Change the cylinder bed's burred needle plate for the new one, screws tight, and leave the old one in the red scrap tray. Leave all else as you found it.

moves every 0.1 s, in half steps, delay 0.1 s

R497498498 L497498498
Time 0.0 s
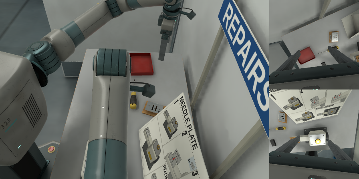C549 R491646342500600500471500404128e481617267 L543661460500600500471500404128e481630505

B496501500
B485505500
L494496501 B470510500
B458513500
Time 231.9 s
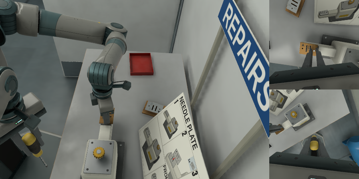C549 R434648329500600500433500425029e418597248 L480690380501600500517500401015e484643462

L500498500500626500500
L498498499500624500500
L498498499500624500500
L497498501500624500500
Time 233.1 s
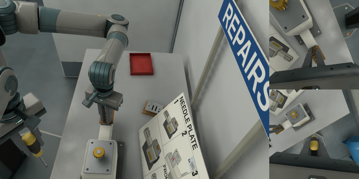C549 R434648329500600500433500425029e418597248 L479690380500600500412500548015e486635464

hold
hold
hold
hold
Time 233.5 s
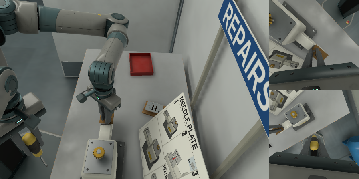C549 R434648329500600500433500425029e418597248 L479690380500600499427501568015e486634465

L497498501500500500494
hold
L497498501500500500496
L497498501500500500497
hold
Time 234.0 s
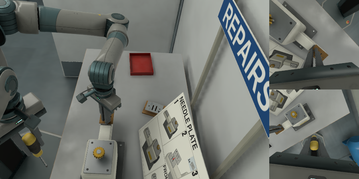C549 R434648329500600500433500425029e418597248 L479690380500600499427501568008e486634465

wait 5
L497498501500488500500
L497498501500450500500
L499498502500412500500
L499498502500388500500
L499498502500380500500
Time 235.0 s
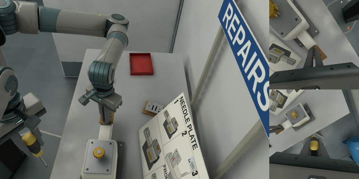C549 R434648329500600500433500425029e418597248 L479690380500600499413501549008e486635464

L499498502500378500500
L499498502500376500500
L499498502500376500500
L499498502500376500500
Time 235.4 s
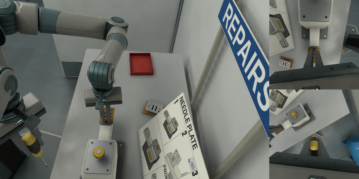C549 R434648329500600500433500425029e418597248 L479690380501600499402501479008e485638464

L499498502500376500500
L499498502500376500500
L499498502500376500500
L499498502500376500500
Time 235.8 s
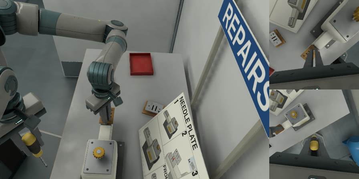C549 R434648329500600500433500425029e418597248 L480690380501600500442501418008e484641463

L497498501500376500500
L497498501498376499500
L497498501498376499500
L497498501498376499500
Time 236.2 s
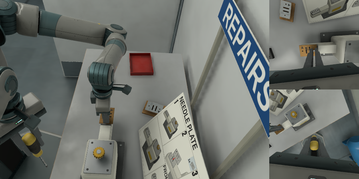C549 R434648329500600500433500425029e418597248 L480690380501600501512501401008e483645461

L497498501500388500500
L497498501500426500500
L497498501500464500500
hold
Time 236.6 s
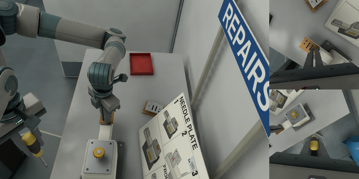C549 R434648329500600500433500425029e418597248 L480690380500600501570500428008e482649460

hold
hold
L499496502
L499494502e505484503
Le505482503
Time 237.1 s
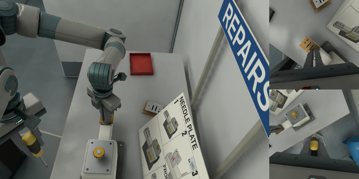C549 R434648329500600500433500425029e418597248 L480690380501600501573500432008e482650460

hold
hold
hold
L497498501500500500507
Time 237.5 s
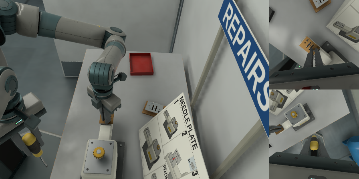C549 R434648329500600500433500425029e418596248 L480690380500600501573500432008e483648460

hold
hold
hold
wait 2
L499498502500510500500
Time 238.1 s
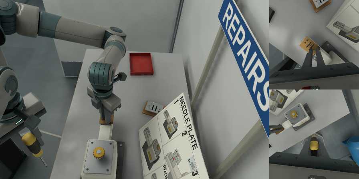C549 R434648329500600500433500425029e418597248 L480690380500600501573500432015e483648460

L499498502500546500500
L499498502500584500500
L497498501500612500500
L497498501500622500500
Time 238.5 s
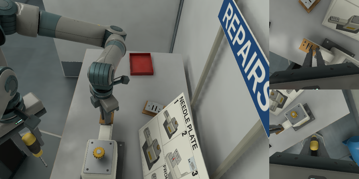C549 R434648329500600500433500425029e418597248 L480690380500600501556501417015e483646461

L500498500500624500500
L499498502500624500500
L499498502500624500500
L499498502500626500500
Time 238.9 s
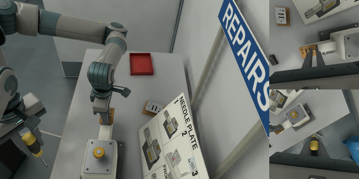C549 R434648329500600500433500425029e418597248 L480690380501600500477501403015e484643462

L500498500500626500500
L497500501500626500500
L497498501500624500500
L497498501500624500500
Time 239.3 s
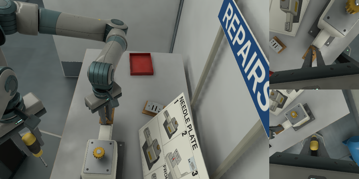C549 R434648329500600500433500425029e418597248 L480690380501600500417500444015e485640463

L498498499500624500500
L498498499500626500500
L497498501500626500500
L497498501500626500500
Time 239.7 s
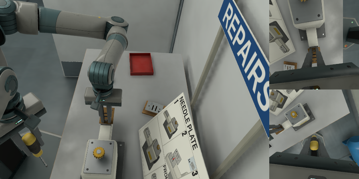C549 R434648329500600500433500425029e418597248 L479690380500600499401500515015e485637464

L499498502500610500500
L499498502498572499500
hold
hold
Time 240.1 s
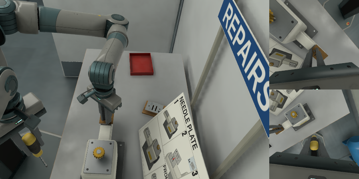C549 R434648329500600500433500425029e418597248 L479690380500600499426500567015e486635464

hold
hold
L499498502500500500494
hold
L499498502500500500497
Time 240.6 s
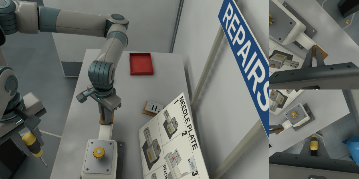C549 R434648329500600500433500425029e418597248 L479690380500600499427501568015e486635465

hold
hold
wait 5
L497498501501484498500
L497498501501448498500
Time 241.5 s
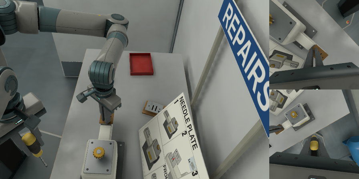C549 R434648329500600500433500425029e418597248 L479690380500600499427501568008e486635465

L497498501500412500500
L497498501500390500500
L497498501500382500500
L497498501500380500500
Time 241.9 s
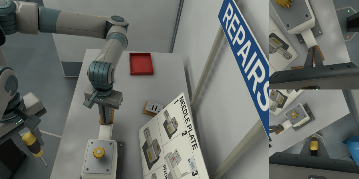C549 R434648329500600500433500425029e418597248 L479690380501600499403501524008e485636464

L497498501500380500500
L497498501500402500500
L497498501500440500500
hold
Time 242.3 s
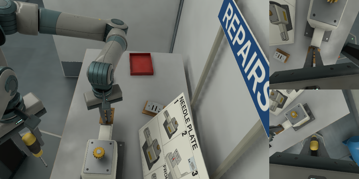C549 R434648329500600500433500425029e418597248 L479690380501600500408501460008e485639463

hold
hold
hold
L497496501e503490499
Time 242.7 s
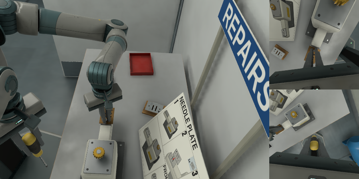C549 R434648329500600500433500425029e418596248 L479690380501600500411501455008e485640463

L497494501e504484501
Le503486502
hold
hold
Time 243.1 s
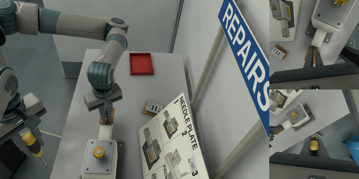C549 R435648329500600500433500425029e418597248 L479690380501600500411501455008e485638463

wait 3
L499496502
hold
hold
L499496502500500500507
hold
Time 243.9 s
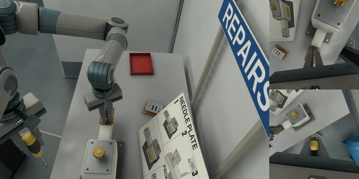C549 R434648329500600500433500425029e418596248 L479690380501600500411501455008e485638463

hold
hold
hold
L498500499e502492497
L497502498e503490499
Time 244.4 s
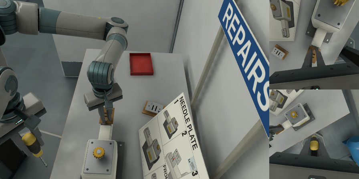C549 R434648329500600500433500425029e418597248 L480690380501600500411501455015e485638463

Le503488499
hold
hold
hold
